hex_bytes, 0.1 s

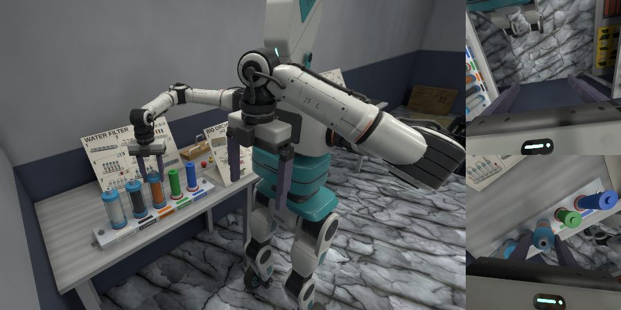R -333 548 822, 0 100 0, 100 0 5, 56. L 44 330 446, 0 100 0, 67 0 -75, 128. Base. Camera 1516, -1 48 88, 100 2 0

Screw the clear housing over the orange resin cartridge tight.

8008008008037F9803705800800800800800800000800800800
